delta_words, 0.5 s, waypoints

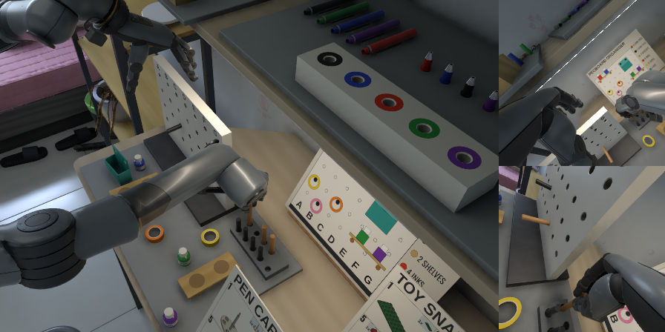R -4 817 650, 2 100 0, 21 0 98, 1, tips 17 37 123, 24 52 124, 6 57 125, -13 40 63. L -165 489 687, 0 100 0, -90 0 -44, 96, tips 17 13 122, 29 -106 123, 6 -107 125, -18 -107 121. Camera 921, 0 73 69, 100 0 0

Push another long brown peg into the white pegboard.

R left 5 up 24 near 13 tipnear 3 ccw 11 tipright 14 close 1t500508497i500497499m500494497r500500495 L right 0 tipaway 0
